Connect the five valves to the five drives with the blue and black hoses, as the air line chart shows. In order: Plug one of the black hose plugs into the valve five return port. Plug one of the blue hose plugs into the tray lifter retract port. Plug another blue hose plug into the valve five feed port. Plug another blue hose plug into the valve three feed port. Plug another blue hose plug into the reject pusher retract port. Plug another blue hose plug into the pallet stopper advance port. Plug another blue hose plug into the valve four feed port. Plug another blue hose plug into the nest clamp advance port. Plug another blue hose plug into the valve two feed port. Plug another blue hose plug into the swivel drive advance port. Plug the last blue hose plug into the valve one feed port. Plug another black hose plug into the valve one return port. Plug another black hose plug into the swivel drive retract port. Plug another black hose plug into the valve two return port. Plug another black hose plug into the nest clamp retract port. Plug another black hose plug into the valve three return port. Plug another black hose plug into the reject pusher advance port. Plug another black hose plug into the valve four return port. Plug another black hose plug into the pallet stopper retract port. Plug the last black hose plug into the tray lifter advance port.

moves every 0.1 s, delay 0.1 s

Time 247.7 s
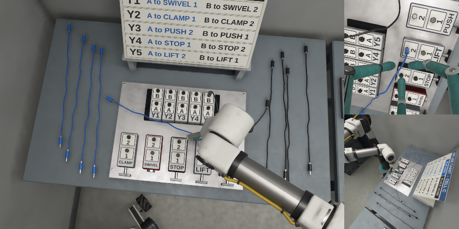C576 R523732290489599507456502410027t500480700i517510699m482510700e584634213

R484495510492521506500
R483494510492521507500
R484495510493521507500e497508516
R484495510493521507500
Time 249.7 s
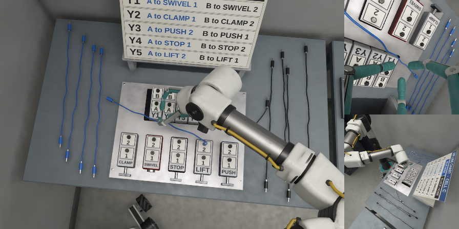C576 R492729307453588500413453519027t500480700i517510699m482510700e578640235

R473510510493521507500e494504513
R473509510493521507500
R473510509493521507500
R473510509493521507500
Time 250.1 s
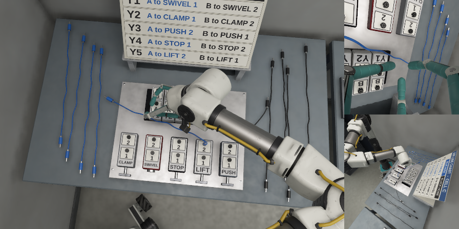C576 R482732312446584505425450543027t500480700i517510699m482510700e576641240

R473510509493521506500
R472509510493521506500
R472509510493521506500
R472508510493521507500
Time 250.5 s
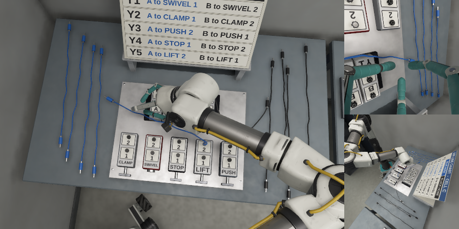C576 R473736316442581511442450564027t500480700i517510699m482510700e573641245

R473509509493521507500
R473509509493521507500m501500500
R473509509493521507500
R472510509493521507500
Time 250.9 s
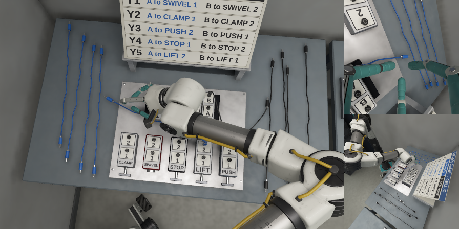C576 R464739320440578519464453580027t500480700i517510699m482510700e569642251

R472513509493521507500
R472517509493520507500
R474522509494518506500
R477527509496515505500
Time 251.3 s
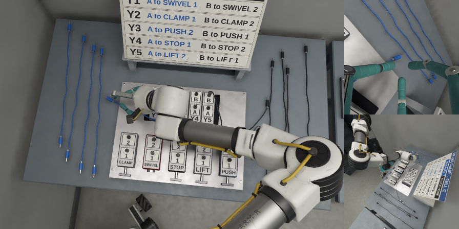C576 R455744325440575527488458590027t500480700i517510699m483510700e564644259

R479531508496512504500
R481535506496511504500i499500500
R483533505496509504500
R486527503497508503500
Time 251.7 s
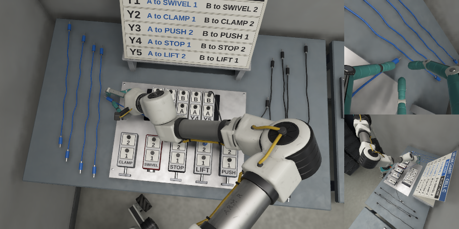C576 R447754329441574533505463593027t500480700i517510699m483510700e555648268

R490517502498506503500
R494507502
hold
hold
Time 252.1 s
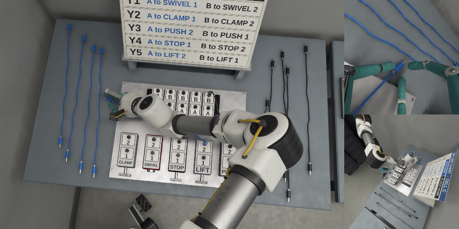C576 R443763330442573535513466593026t500480700i517510699m483510700e550654272

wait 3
R500497499
R500496498
R500495498
hold
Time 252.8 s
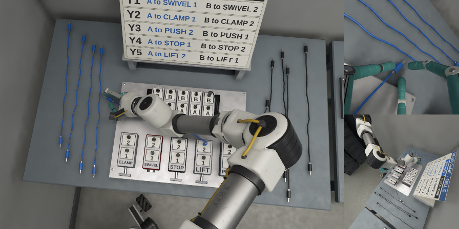C576 R443763331442573535514466593026t500480700i517510699m483510700e550654272

hold
hold
R496503501t500501500i500499500m500499500
R492509503t500504499i496497499m505497499
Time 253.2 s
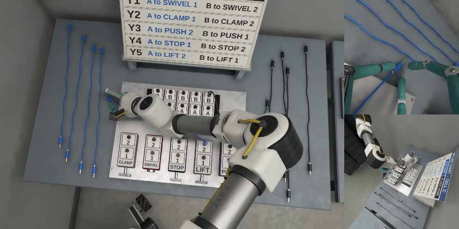C576 R443762331442573535514466593026t500480700i517510699m483510700e550654272

R491511503t500501500i499499500m501499500
R493509502t500503499i496498499m504498499
R496506500t500500501i501500501m499501501
R498504499t500502501i499500501m501499501
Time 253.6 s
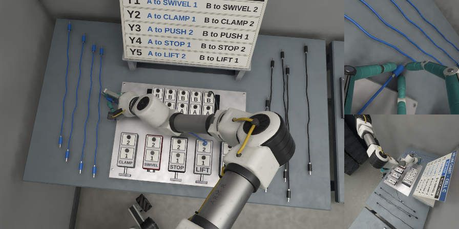C576 R441766332442573535514466593019t500483699i514508699m486508699e547657273

R499503498t500502500i498499500m503498500
R500503498t500505498i492496497m508495497
Rt500504499i493496498
Rt500500501i498499500m502498499
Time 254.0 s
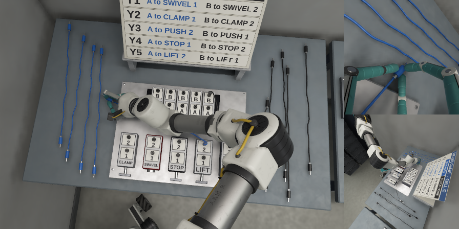C576 R441767331441573535514466593010t500488698i509505698m490507699e547658273

Rt500501500i499499500m503495499
R500501500
Ri498499499m504494498
Rt500502500i497498499m505494498
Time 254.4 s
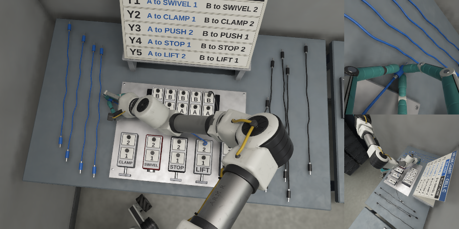C576 R441767331441573535514466593009t500489698i508505698m490507699e547658273

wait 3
R500499500
R500496500
R500493500
R500488500i498500500m504493498
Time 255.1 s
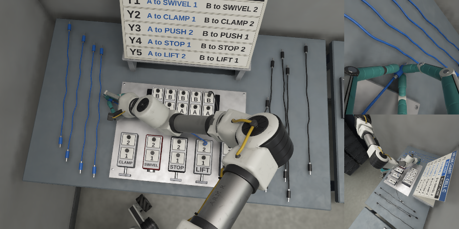C576 R441767331441573535514466593008t500488698i507504697m491507699e547658273

R501482498t500502499i502502501m502495499
R503475496m502495499
R507467494t500503499i501500500m502496499
R512461492500501500500
